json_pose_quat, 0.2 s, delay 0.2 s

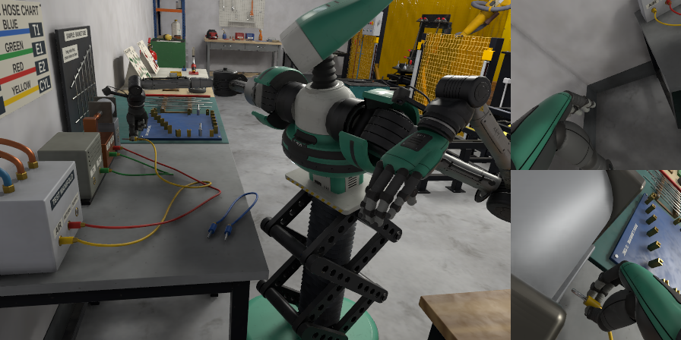R 411 -697 55, 13 21 -97, -32 -91 -25, 10, tips 15 33 125, 23 58 125, 5 57 125, -10 43 56, -22 42 50. L 261 402 233, 0 0 -100, -100 0 0, 96, tips 15 12 123, 21 -106 124, 4 -106 125, -13 -107 122, -28 -104 102. Base. Camera 775 761 520, -51 -78 -38, -85 53 5
{"right": {"position": [0.411, -0.697, 0.055], "rotation": [0.118, -0.977, 0.172, -0.048], "gripper": 0.010, "thumb": [0.015, 0.033, 0.125], "index": [0.023, 0.058, 0.125], "middle": [0.005, 0.057, 0.125], "ring": [-0.010, 0.043, 0.056], "little": [-0.022, 0.042, 0.050]}, "left": {"position": [0.261, 0.402, 0.233], "rotation": [0.000, 0.707, -0.707, 0.000], "gripper": 0.096, "thumb": [0.015, 0.012, 0.123], "index": [0.021, -0.106, 0.124], "middle": [0.004, -0.106, 0.125], "ring": [-0.013, -0.107, 0.122], "little": [-0.028, -0.104, 0.102]}, "base": [0.000, 0.000, 0.000]}

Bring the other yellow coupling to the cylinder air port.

{"right": {"position": [0.420, -0.700, 0.057], "rotation": [0.119, -0.978, 0.165, -0.047], "gripper": 0.000, "thumb": [0.018, 0.064, 0.112], "index": [0.021, 0.042, 0.118], "middle": [0.006, 0.043, 0.117], "little": [-0.021, 0.042, 0.050]}, "left": {"position": [0.261, 0.402, 0.232]}}
